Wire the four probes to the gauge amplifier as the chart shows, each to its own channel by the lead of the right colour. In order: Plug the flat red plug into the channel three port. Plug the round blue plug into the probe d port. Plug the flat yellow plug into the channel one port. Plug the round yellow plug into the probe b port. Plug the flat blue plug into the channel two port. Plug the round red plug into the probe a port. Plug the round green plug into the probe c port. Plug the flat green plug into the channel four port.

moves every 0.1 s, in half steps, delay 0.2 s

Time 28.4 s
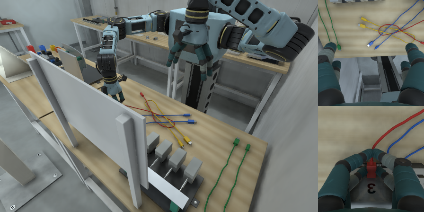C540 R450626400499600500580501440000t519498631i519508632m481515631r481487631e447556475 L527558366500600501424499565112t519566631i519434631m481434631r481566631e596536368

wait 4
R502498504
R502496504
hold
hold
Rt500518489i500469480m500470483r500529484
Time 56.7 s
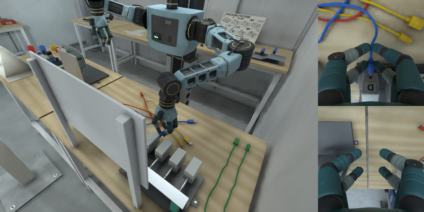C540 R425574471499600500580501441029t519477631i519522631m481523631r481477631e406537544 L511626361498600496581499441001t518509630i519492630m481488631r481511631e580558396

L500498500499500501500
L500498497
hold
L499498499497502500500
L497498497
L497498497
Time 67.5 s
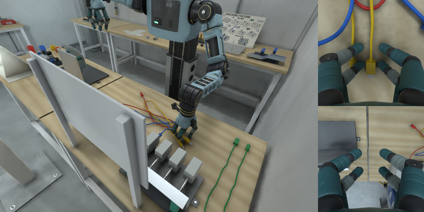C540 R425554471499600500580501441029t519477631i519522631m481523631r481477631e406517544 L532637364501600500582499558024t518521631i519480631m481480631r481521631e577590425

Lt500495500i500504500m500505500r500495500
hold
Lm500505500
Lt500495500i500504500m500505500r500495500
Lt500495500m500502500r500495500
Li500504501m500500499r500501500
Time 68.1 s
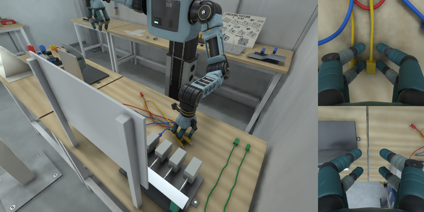C540 R425554471499600500580501441029t519477631i519522631m481523631r481477631e406517543 L532637364501600500582499558016t518516631i519483631m481484631r481517631e577590425

Lt500496500i500504500m500500499r500501499
Li500504500
Lt500498500i500503499m500505499r500494499
Lt500492496i500512494m500516494r500483494
Lt500485492i500523488m500526488r500472488
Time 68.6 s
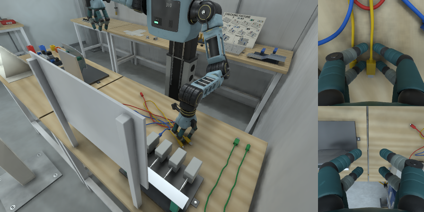C540 R425554471499600500580501441029t519477631i519522631m481523631r481477631e406517543 L532637364501600500582499558005t518510631i519489631m481484631r481517631e577590425

Lt500482490i500526484m500531483r500469483
Li500526484m500531482r500469482
Li500526484r500469482
hold
Lm500531483
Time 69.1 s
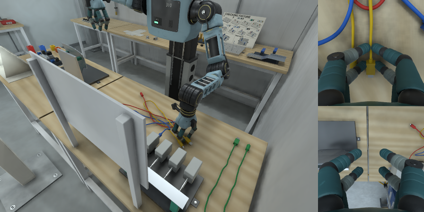C540 R425554471499600500580501441029t519477631i519522631m481523631r481477631e406517543 L532637364501600500582499558000t518508630i519492629m481486631r481514631e577590425

hold
Li500525485r500470483
Lm500530483
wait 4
L501494501
L501488501
L500480500
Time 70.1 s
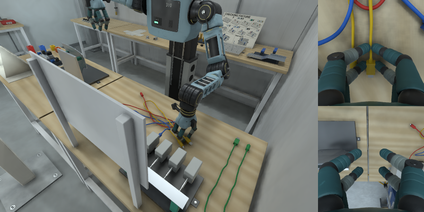C540 R425554471499600500580501441029t519477631i519522631m481523631r481477631e406517543 L532637364501600500582499558000t518508630i519492629m481486631r481514631e577590425

L499472501
L498462509500502500500
L497454516500506500500
L493450523500510500500
L488448529500514500500e515486489
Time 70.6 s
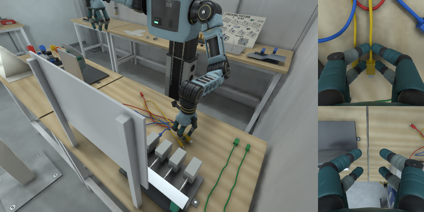C540 R425554471499600500580501441029t519477631i519522631m481523631r481477631e406517543 L532632364501600500582499557000t518508630i519492629m481486631r481514631e577589425

L480450535500524500500
L473452537500534500500e519478479
L463458539503540500500e511476475
L456464541503542500500
L452472543503542500500e496480475
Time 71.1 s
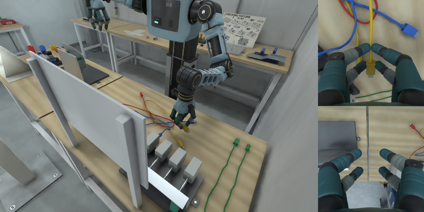C540 R425554471499600500580501441029t519477631i519522631m481523631r481477631e406517543 L528621370501600499590500543000t518508630i519492629m481486631r481514631e581586422

L446480543500544500500e494480473
L444486542500544500500
L443492540501544501500
L440496541501542501500e476488479
L439498539501542501500
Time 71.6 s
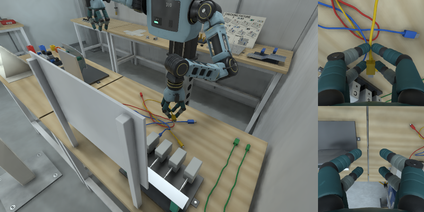C540 R425554471499600500580501441029t519477631i519522631m481523631r481477631e406517543 L516616380502600499600498509000t518508630i519492629m481486631r481514631e579583417

L438502536501542501500
L438504534501542501500
L437508532500542503500e462488480
L437510529500540503500
L435514525500538503500
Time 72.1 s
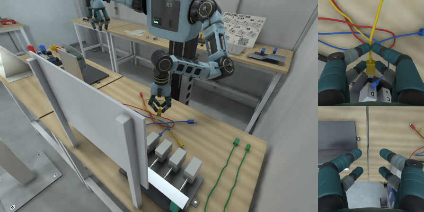C540 R425554471499600500580501441029t519477631i519522631m481523631r481477631e406517543 L502617388501600499597498477000t518508630i519492629m481486631r481514631e571581414

L433516521500536500500
L433518515500534500500
L436518512499532501500
L442520508499528501500
L448520505499524501500
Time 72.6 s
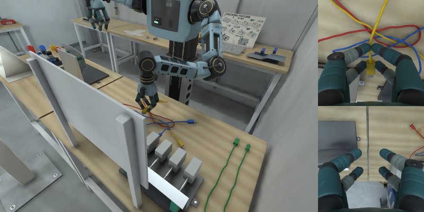C540 R425554471499600500580501441029t519477631i519522631m481523631r481477631e406517544 L489621392502600499589498454000t518508630i519492629m481486631r481514631e559580412

L455518500500518503500
L462514498500514503500
L476508497
L490502499
hold
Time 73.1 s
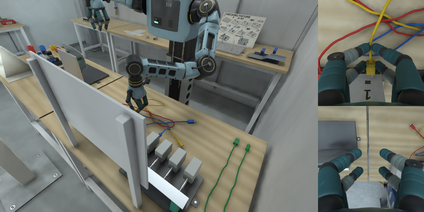C540 R425554471499600500580501441029t519477631i519522631m481523631r481477631e406517544 L478625392501600499580499440000t518508630i519492629m481486631r481514631e551579412

hold
hold
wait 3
L504500501
hold
hold
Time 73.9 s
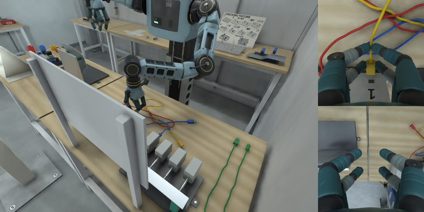C540 R425554471499600500580500441029t519477631i519522631m481523631r481477631e406517544 L477625392500600499580499440000t518508630i519492629m481486631r481514631e551579412

hold
L500498497
L497500495499500501500
L495500490497500503500
L494500489496500504500
L494498489
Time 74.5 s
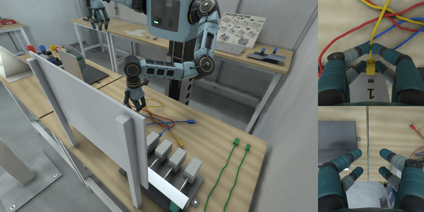C540 R425554471499600500580500441029t519477631i519522631m481523631r481477631e406517544 L477625391499600498580499440000t518508630i519492629m481486631r481514631e550579412

L495498490497502503500
L497498495
L497500497
hold
hold
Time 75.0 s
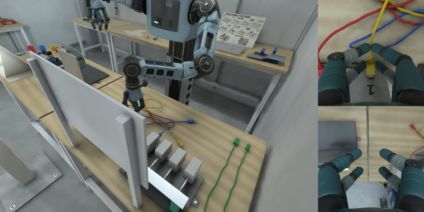C540 R425554471499600500580500441029t519477631i519522631m481523631r481477631e406517544 L475625389498600497579500439000t518508630i519492629m481486631r481514631e550579412

hold
L503500500500498500500
L501500499
L501500496
hold
L500498497
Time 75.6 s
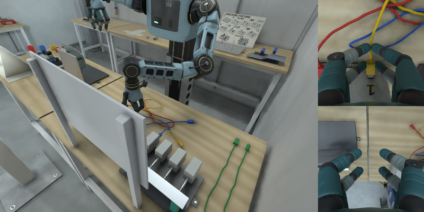C540 R425554471499600500580500441029t519477631i519522631m481523631r481477631e406517544 L475626388498600497580500440000t518508630i519492629m481486631r481514631e549578412

L499496499
L497498497
L498498496
L498498496
L498498496
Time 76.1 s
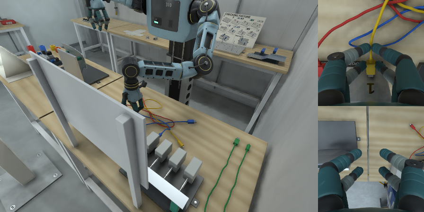C540 R425554471499600500580500441029t519477631i519522631m481523631r481477631e406517544 L475625387498600497580500440000t518508630i519492629m481486631r481514631e548578411

L498498496
L498500496
L498498496
hold
hold
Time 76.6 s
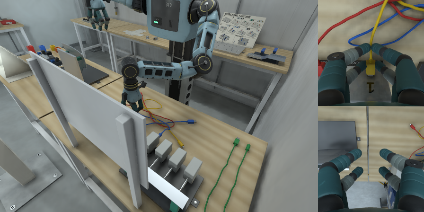C540 R425554472499600500580500441029t519477631i519522631m481523631r481477631e406517544 L474625387498600497580500440000t518508630i519492629m481486631r481514631e548578411

hold
L500500497
L498500496
L497500495
L497498492
L497498492
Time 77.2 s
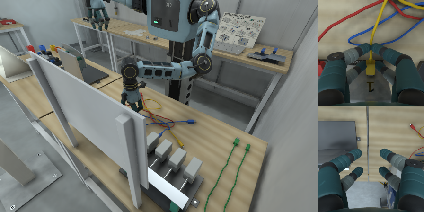C540 R425554472499600500580500441029t519477631i519522631m481523631r481477631e406517544 L474625386498600497580500440000t518508630i519492629m481486631r481514631e547577411

L495498490
L494500489
L494500489
L492498488
L494498489
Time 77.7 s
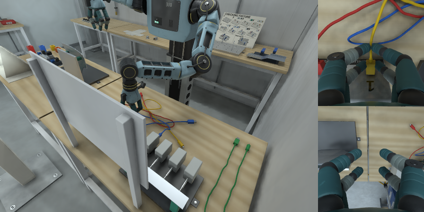C540 R425554472499600500580500441029t519477631i519522631m481523631r481477631e406517543 L473625385498600497580500440000t518508630i519492629m481486631r481514631e546577411

hold
L495498490
hold
hold
L498498493
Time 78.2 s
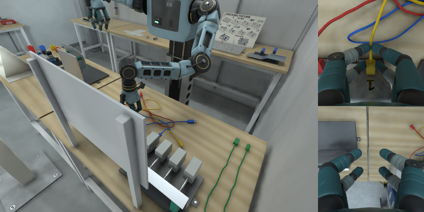C540 R426554472499600500580500441029t519477631i519522631m481523631r481477631e406517543 L473626385498600498580500440000t518508630i519492629m481486631r481514631e545577411

L501498496
L501498499
L504498501
L506496502
L504496504
L504496504
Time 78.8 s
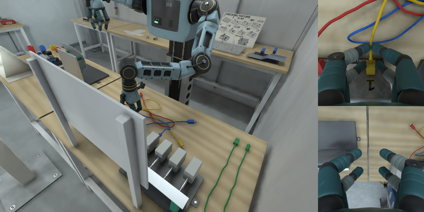C540 R425554471499600500580500441029t519477631i519522631m481523631r481477631e406517543 L473626385498600497580500440000t518508630i519492629m481486631r481514631e546577411

L506496505
hold
hold
L504498504
hold
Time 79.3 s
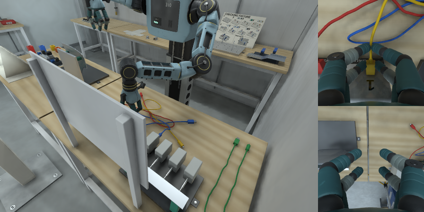C540 R425554471499600500580500441029t519477631i519522631m481523631r481477631e406517544 L473625385498600497580500440000t518508630i519492629m481486631r481513631e547577411

hold
Lt500484491i500524486m500530484r500471484
L503498503t500490494i500516491m500522489r500478489
Lt500503499i500500498m500506497r500494497
L503496503t500512501i500489501m500495500r500506500
L503492503t500513501i500486502m500494500r500508500
L503484505t500511502i500487503m500494501r500508501
L506472508t500504501i500494502r500505501
L508464509m500499500r500501500
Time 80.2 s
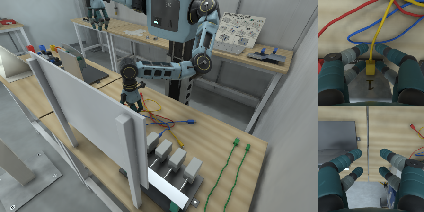C540 R425554472499600500580500441029t519477631i519522631m481523631r481477631e406517544 L474624386498600497580500440023t518520631i519481631m481480631r481520631e547577411

L509470508
hold
hold
hold
hold
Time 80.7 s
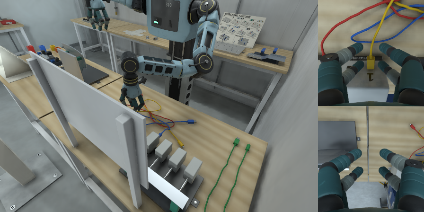C540 R425554471499600500580500441029t519477631i519522631m481523631r481477631e406517544 L475619387498600497580500440026t518521631i519479632m481479631r481521631e548576410

L514488499501496499500t500497499i500505498m500504499r500497499e508490491
L530478500503488497500t500491497i500514495m500512496r500488496e522484482
L549466496503480497500t500496499i500506498m500505499r500495499
L566462492503472497500t500492498i500513496m500513496r500487496
L574470480503466497500t500503501i500495502m500495502r500504502
L576482471503462497500
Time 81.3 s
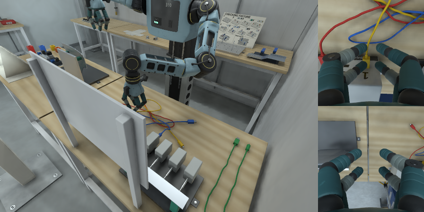C540 R425554471499600500580500441029t519477631i519522631m481523631r481477631e406517544 L481615386500600498585499448010t518515629i519488629m481488629r481513629e554574407

L574492464503460500500t500505502m500492503
L573496463501458499500t500502501
L574500464501458499500i500498501
L573502466501458499500
L571502464500458500500
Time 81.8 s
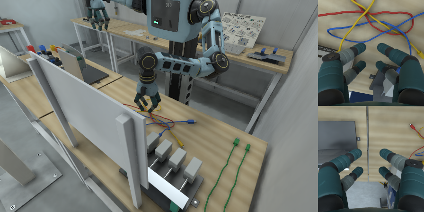C540 R425554471499600500580500441029t519477631i519522631m481523631r481477631e406517544 L495612380500600499596499473019t518518631i519483631m481482631r481517631e566574407

L570504463499458499500
L566508462499460499500
L563514462499460499500
L560518462500460500500
L557522462500458500500
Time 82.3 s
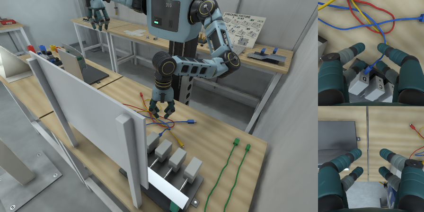C540 R425554471499600500580500441029t519477631i519522631m481523631r481477631e406517544 L510614371501600500600499504020t518518631i519482631m481482631r481518631e577572408

L554524463500458500500
L547526464499460499500e509508511
L541530469499464499500
L531532474499470499500
L524534479499478499500
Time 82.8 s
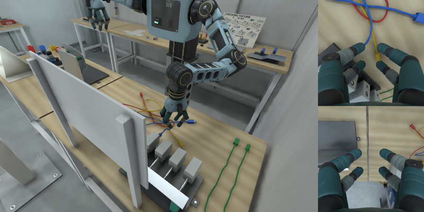C540 R425554471499600500580501441029t519477631i519522631m481523631r481477631e406517544 L522619363501600500594499534020t518518631i519482631m481482631r481518631e582573410

L517532483499486499500
L512524489500492500500
hold
hold
hold
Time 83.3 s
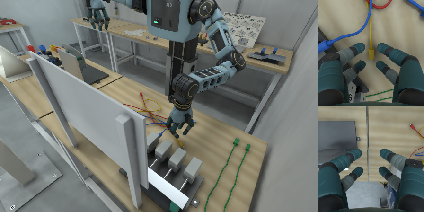C540 R425554471499600500580501441029t519477631i519522631m481523631r481477631e406517544 L526626358501600501588499547020t518518631i519482631m481482631r481518631e581574410

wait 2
L500498503
hold
L499498501
L499498501
hold
L500498503
hold
L500500503
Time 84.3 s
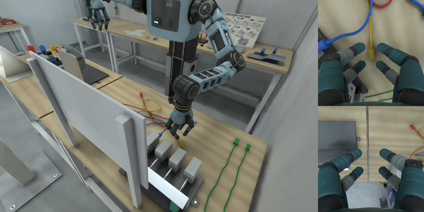C540 R425554471499600500580501441029t519477631i519522631m481523631r481477631e406517544 L526626358501600500588499547020t518518631i519482631m481482631r481518631e581574410

L500512503500498500500
L502526504500496500500
L502536504
L503538503500496500500
L500534503
L500530503
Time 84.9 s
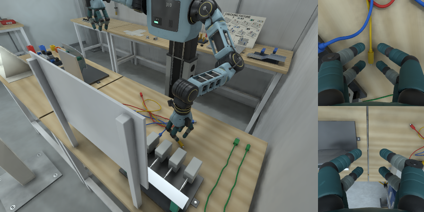C540 R425554471499600500580501441029t519477631i519522631m481523631r481477631e406517544 L526632358501600501587498549020t518518631i519482631m481482631r481518631e581576411

L500524503497498500500
L503520503
L503512503
L501508501
hold
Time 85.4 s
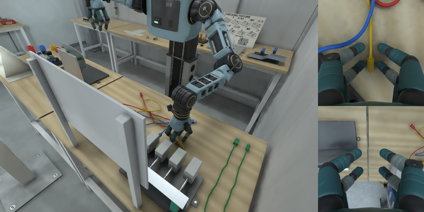C540 R425554471499600500580501441029t519477631i519522631m481523631r481477631e406517544 L526637359501600500587499550020t518518631i519482631m481482631r481518631e580577412

L500500503
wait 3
Lt500495500i500505500m500505500r500496500
hold
Li500505500m500505500r500496500
Lt500495500i500505500m500506500r500496500
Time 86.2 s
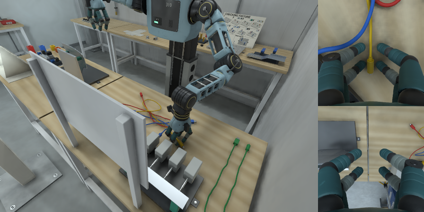C540 R425554471499600500580501441029t519477631i519522631m481523631r481477631e406517544 L526637359501600500587499550013t518515631i519485631m481485631r481515631e580577413

Li500504500r500496500
Lt500498499i500504499m500505498r500497499
Lt500494496i500512494m500514493r500487494
Lt500489494i500520489m500523488r500478489
Lt500486493i500523487m500527485r500474486
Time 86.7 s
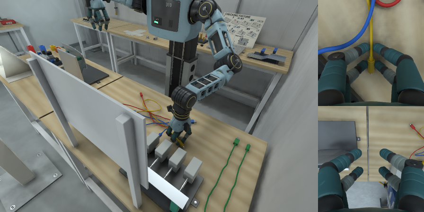C540 R425554471499600500580501441029t519477631i519522631m481523631r481477631e406517544 L526637359501600500587499550001t518509630i519492630m481488631r481513631e580577413

Lt500482491i500527483m500532481r500468482
Lm500531480r500468481
hold
Lr500469481
Li500526483m500531481r500469482
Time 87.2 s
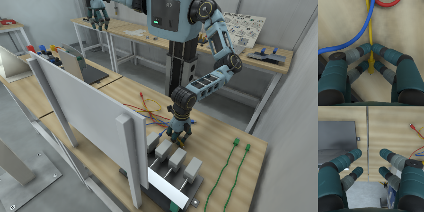C540 R425554471499600500580501441029t519477631i519522631m481523631r481477631e406517544 L526637359501600500587499550000t518508629i519494629m481489631r481512631e580577413

Lt500483491i500525484m500530482r500470482
hold
L501496501
L503490503r500470483
L506482502m500529482
L510476501
L511474499500504500500t500484492
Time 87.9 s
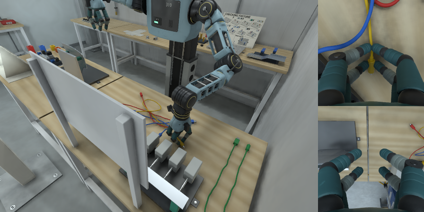C540 R425554471499600500580501441029t519477631i519522631m481523631r481477631e406517544 L526636359501600500587499550000t518508629i519494629m481489631r481512631e581577412

L511478496500510500500
L512482495500520500500
L517482493500528500500r500471483
L519482493500536500500i500524485
L519482493500538500500
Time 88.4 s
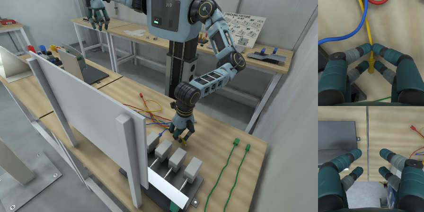C540 R425554471499600500580501441029t519477631i519522631m481523631r481477631e406517544 L529632358501600500591499541000t518508629i519494629m481489631r481512631e583575412

L518482492500540500500
L516482490500540500500
L518484489500540500500m500529483
L516486488500540500500
L515488486500538500500
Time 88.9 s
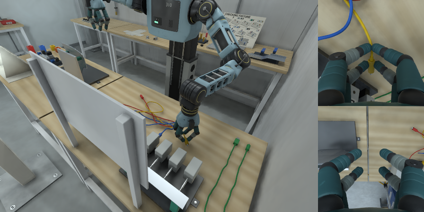C540 R425554471499600500580501441029t519477631i519522631m481523631r481477631e406517544 L533628355501600499600499509000t518508629i519494629m481489631r481512631e586571410

L513488485500538500500
L512490484500538500500
L509490484500540500500
L509490481500540500500
L510490482500540500500
